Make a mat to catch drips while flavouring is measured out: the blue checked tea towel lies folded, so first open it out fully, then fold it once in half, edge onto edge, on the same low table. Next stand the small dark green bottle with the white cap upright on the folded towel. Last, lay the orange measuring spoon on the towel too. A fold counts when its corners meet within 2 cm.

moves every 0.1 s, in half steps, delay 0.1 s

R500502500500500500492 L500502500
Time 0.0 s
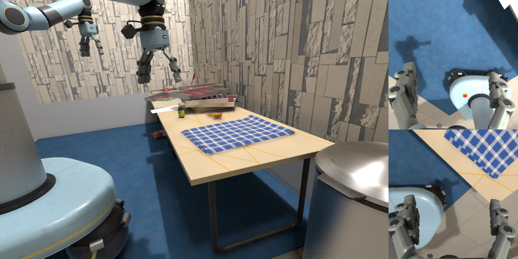C519 R475512397501600499588499452104e444455325 L375482511500600500588500452104e339451445

R500502510
R502504524500500500484
R502508548
R504510575500500500492
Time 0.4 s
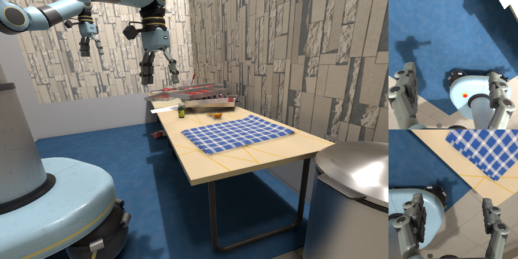C519 R476513401500600499588499452088e443457328 L375482511500600500588500452104e339451445

R506512594
R505512601501500498490
R505512605
R506512606503500500490
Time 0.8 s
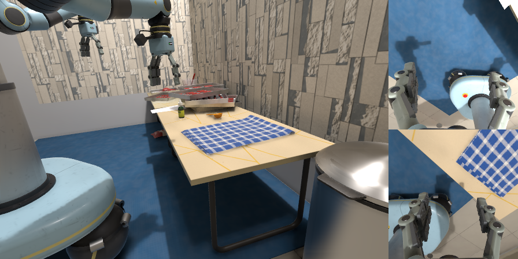C519 R476515420500600499588499452072e439461348 L375482511500600500588500452104e339451445

R506512606
R505512605500500500490
R505510605
R506510604503500500494
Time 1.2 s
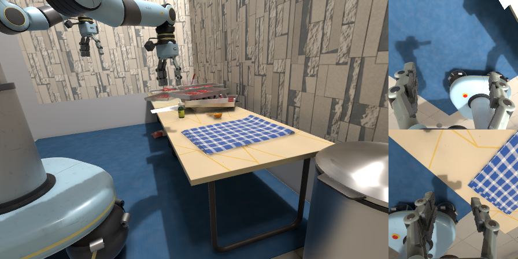C519 R477517440500600499588500452058e439458372 L375482511500600500588500452104e339451445

R507512602
R507512599
R505510581
R504506555
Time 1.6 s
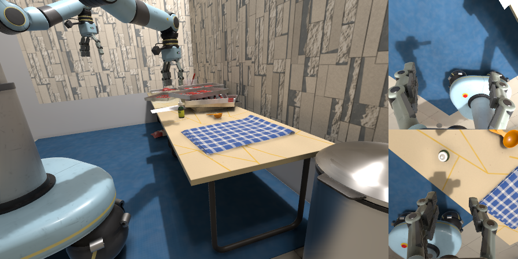C519 R478520464500600499588500452052e443449393 L375482511500600500588500452104e339451445

R501504528
R502502511
hold
hold
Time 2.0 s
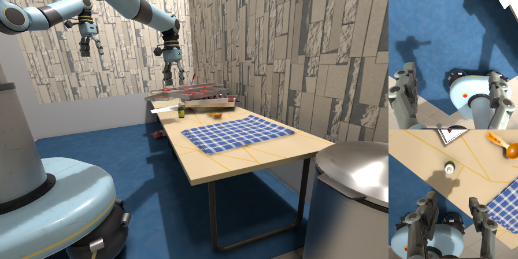C519 R479520470500600500588500452052e445444401 L375482511500600499588500452104e339451445

hold
hold
R500504500
hold
R502504501
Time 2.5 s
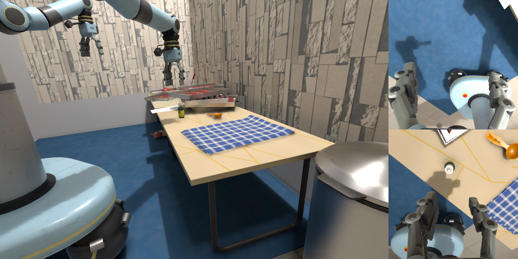C519 R479521470500600500588500452052e445444401 L375482511500600499588500452104e339451445

hold
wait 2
L500504500
R500500500e497510498 L500508500
Re495520496 L498514499e502514501
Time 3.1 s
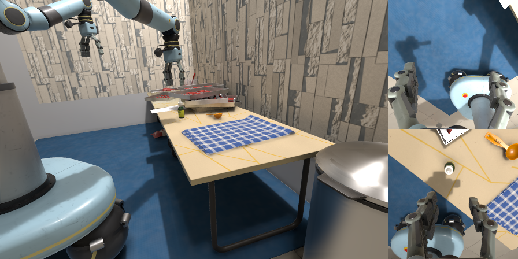C519 R479521470500600500588500452052e445443401 L375482511500600499588500452104e339451445

Re495528494 L498522499e502520501
Re494532495 L500528500e502526501
R500500500e494538495 L500536497499500502500e502532501
Re494544495 L498546496497500500500e502536501
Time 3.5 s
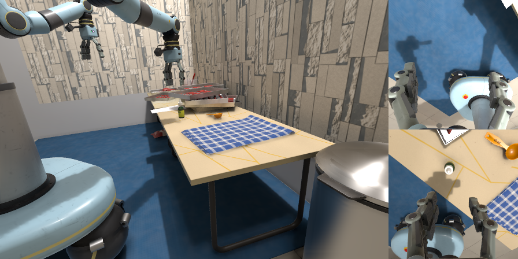C519 R479520470500600500588500452052e444449400 L375486511500600499588500452104e339455445

Re495546496 L498554493496500502500e500542500
Re496550499 L496558492496500502500e500546500
R500500500e497550500 L496562492496500502500e500548500
Re496550502 L495564494496500502500e498548499
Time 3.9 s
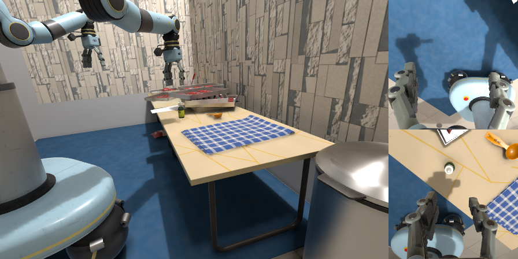C519 R479520470500600500588500452052e443459399 L374496510499600497588500452104e339464445

Re498548503 L496566492496500502500e498548499
Re499546504 L496568492496500502500e500550497
R500502500e500546507 L495566489495500504500e500548497
Re501544508 L494564491495500504500e501548498
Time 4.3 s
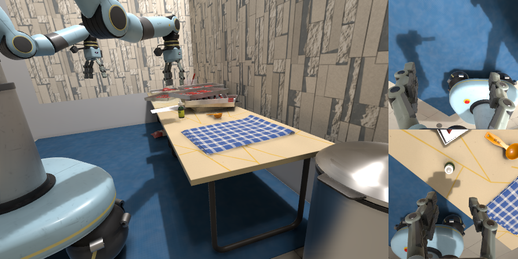C519 R479520470500600500588500452052e443469399 L373511508497600494588500452104e338475444

Re501544508 L496560492496500502500e500548500
Re503542510 L496554492496500502500e498546499
R500504500e503534510 L496548492496500502500e498540499
Re503526510 L496542492e498532499
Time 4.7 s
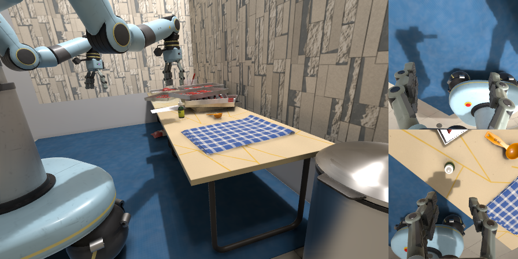C519 R479520470500600500588500452052e443479400 L372524506495599490588500452104e338485444

Re502520507 L496536495497500500500e498524499
R501504498 L496528495e500518500
L498518496499500502500e502512501
hold
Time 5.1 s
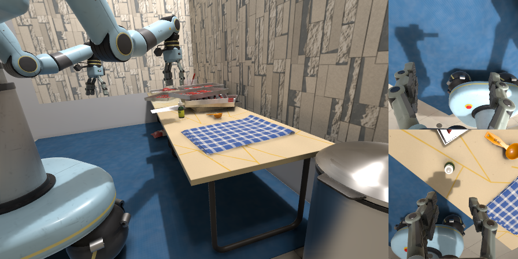C519 R479520470500600500588500452052e443484402 L372531505494599488588499452104e338491444

hold
hold
hold
R500516507500498500500
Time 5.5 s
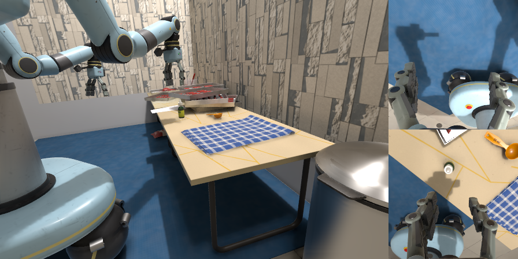C519 R479521470500600500588500452052e443485402 L371532505494599488588500452104e338491444

R501532516
R504554528
R507572538500500500500
R507582538
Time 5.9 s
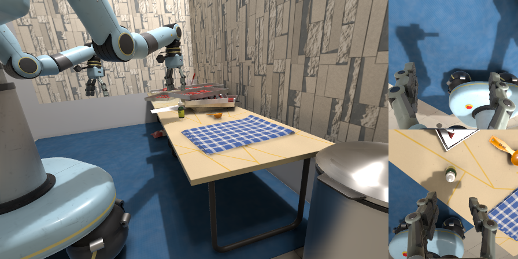C519 R480529474500600500588500453052e444483404 L371532505494599488588500452104e338491443

R506580532
R504574518
R501566508501500498493
R500562503 L500502500
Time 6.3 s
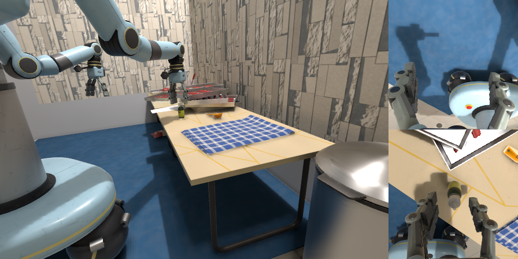C519 R481545479500600499588500453052e447480409 L371532505493599488588500452104e338492443

R500556503503500500476
R500546500502500501500
R500530500
R500518500
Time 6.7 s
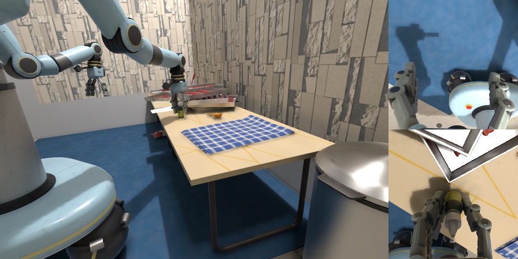C519 R481554480500600499588500453029e448478410 L372532505494599488588500452104e338491444

hold
hold
R500504500500500500490
R500504500500500500490
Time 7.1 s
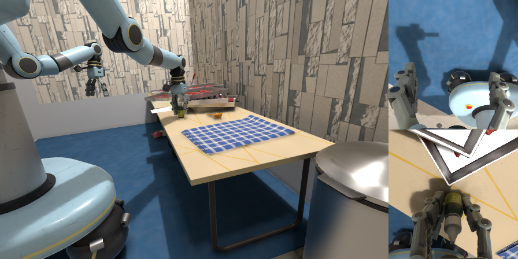C519 R481556480500600500588500453028e449477411 L371532505494599488588500452104e338491444

R500504500500500500490
hold
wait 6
R500502500 L500504500
Re496514495 L500510500e499508502
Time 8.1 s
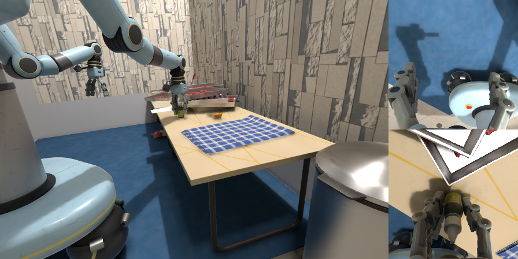C519 R481556480500600500588500453027e449477411 L371532505494599488588500452104e338491444

R500500500e493526492 L498520499e499518502
Re492538491 L498528499e500526500
Re493542492 L498536496499500502500e500532500
Re492548494 L498548493496500502500e500538500
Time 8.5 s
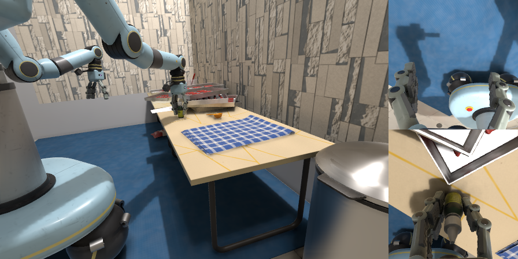C519 R481556480500600500588500453027e448482410 L371536504493599488588500452104e338495443

Re492552494 L495558489496500502500e498544499
Re492554497 L492562487496500502500e498548496
Re494554498 L491564486495500504500e497548498
Re494552501 L492564487493500502500e498546499
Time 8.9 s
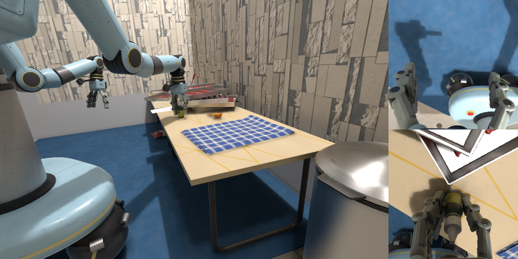C519 R481556480500600500588500453027e447493409 L370547502492598485588500452104e337504443

R501502498e496548502 L492562487493500502500e497544498
Re498542503 L492556487496500502500e498540496
R500502500500500500500e498534503 L494546488496500502500e499534494
R500504500e499526504 L495538489496500502500e500526497
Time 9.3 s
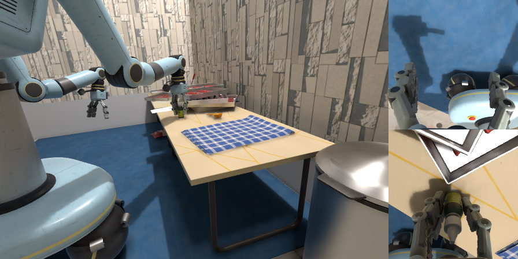C519 R481556480500600500588500453027e446503409 L369560500490597480588500452104e337514442

Re500518503 L498526493e501518498
L498516496
hold
hold
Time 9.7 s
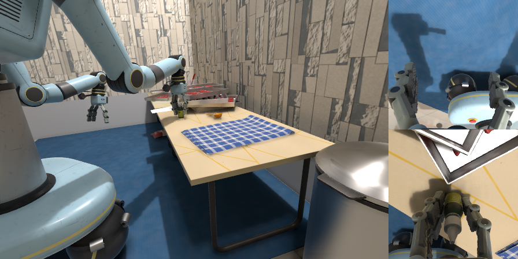C519 R481556480500600500588500453027e445508409 L368565498489597479588500453104e336518441

hold
R500496500
R497486500 L500502500
R485474507
R469470515500502500500
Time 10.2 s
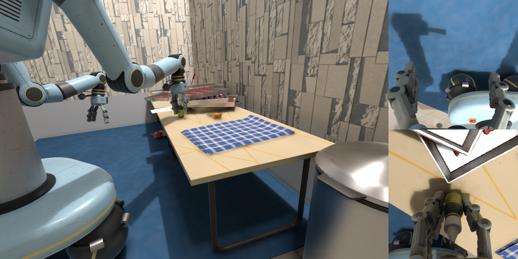C519 R481555480500600500588500453027e445507409 L368565498489597478588500453104e336518441

R450476535
R436486553
R438496571
R448502581
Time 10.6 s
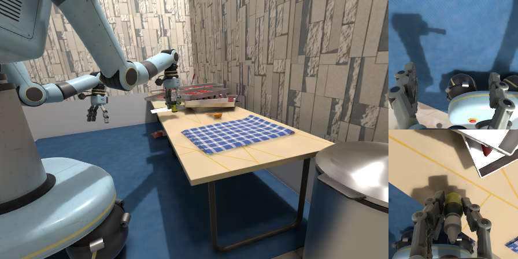C519 R471550487500600500588500452027e438504415 L368565498489597478588500453104e336518441

R458510581
R467516572
R477524548
R488528526503500500507
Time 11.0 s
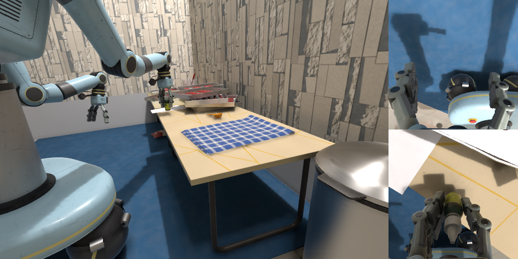C519 R462551503500600499588499452027e437494428 L368565498489597479588500452104e337518441

R497526510
R500518503502500501515
R502510501
R500506500500500500500
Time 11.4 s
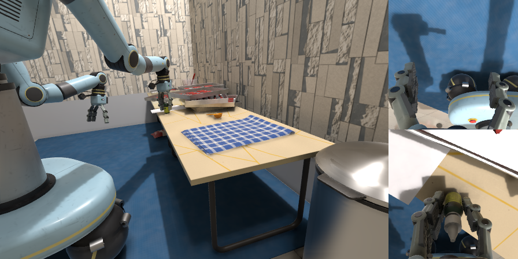C519 R460556506500600500588500452034e438491430 L368565498489597478588500452104e336518441

hold
R498502499500500500509
R500502500
hold
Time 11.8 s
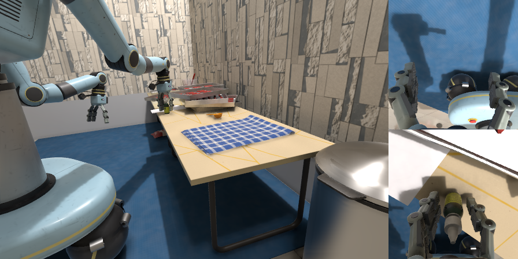C519 R460556507500600500588500452049e438491431 L368565498489597478588500453104e336518441

hold
hold
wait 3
R500486500
R501468498
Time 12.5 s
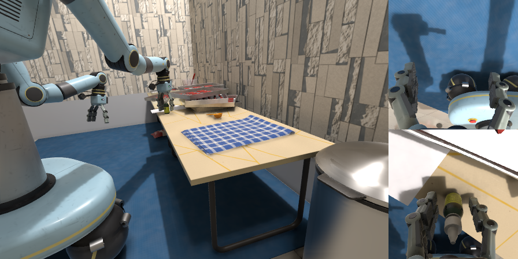C519 R460556507500600500588500452052e439491431 L368565498489597478588500452104e336518441

R500442497
R501424496500498500500
R511422485500494500503
R524436468500486500500
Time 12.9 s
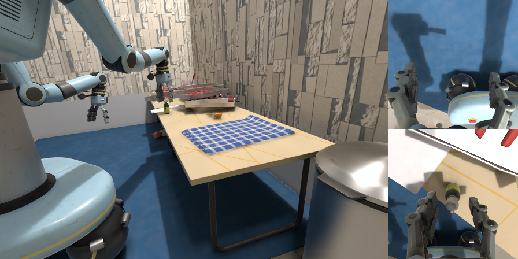C519 R460543506500600501588500453052e436492430 L368565498489597478588500453104e336518441

R543460445498478499500
R555480429498470499500
R562494419498466499500
R565496419498466499503
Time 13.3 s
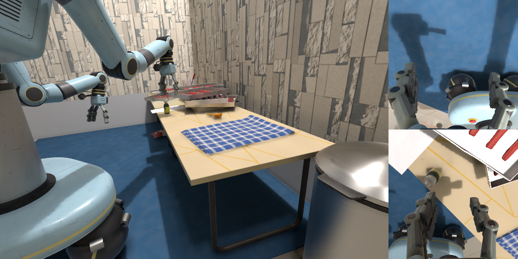C519 R470534494500600501595500469055e438497425 L368566498489597478588500453104e336518441

R570502425498464499500
R576508434498464499500
R583516444497464500500
R587520452497464500500
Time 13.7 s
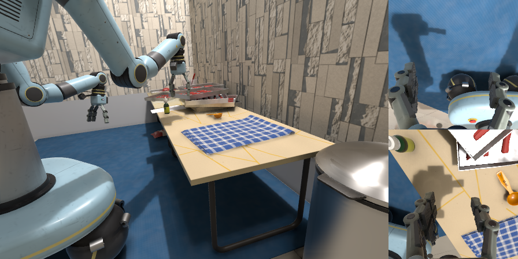C519 R485535479500600501600500495058e448504414 L368565498489597478588500453104e336518441

R591524458500464500500
R591524460501464498504
R590524462501464498500
R590522462501464498500
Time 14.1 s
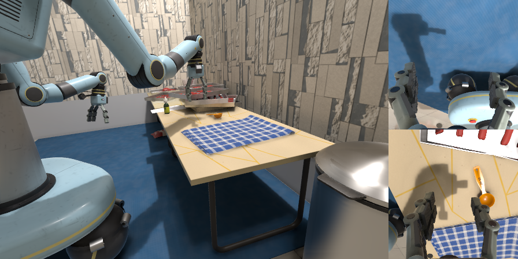C519 R504539470500600500598500521061e463504405 L368565498489597478588500453104e336518441

R587522462500466500500
R580522465500468500500
R561516475501476498500
R539510484500484497500
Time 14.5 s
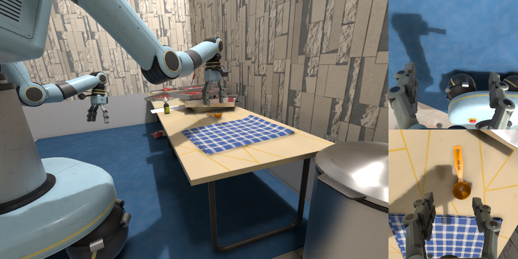C519 R522544463499600500590501545062e476501399 L368565498489597478588500453104e336518441

R519506491500492497500
hold
R500502500
hold
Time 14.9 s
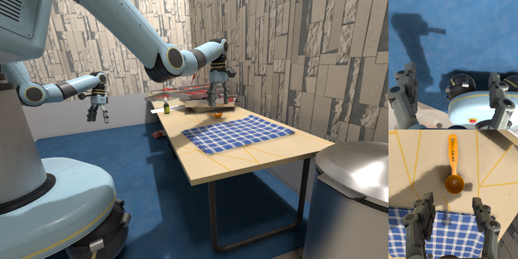C519 R526545461500600500587500549062e479499398 L368565498489597478588500453104e336518441

R499502502
R496512505
R495526511
R493542517
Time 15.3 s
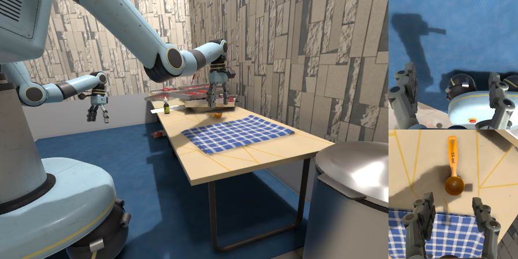C519 R525546462500600500587500549062e479499398 L368565498489597478588500452104e336518441

R493550517500500500492
R495552511
R498546506501500498480
R499536502
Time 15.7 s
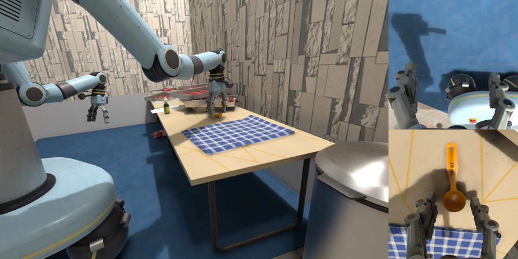C519 R524556465500600499587500549050e477499401 L368565498489597478588500452104e336518441

R500524500
R500512500
hold
hold
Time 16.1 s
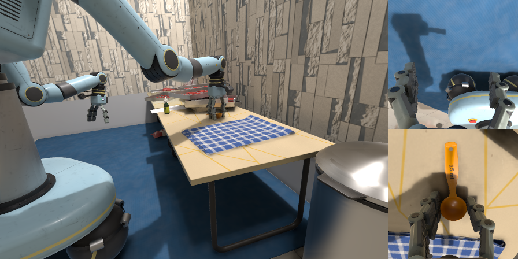C519 R524560465501600500587500549042e476500402 L368565498489597478588500452104e336518441

R500504500502500501495
hold
hold
hold
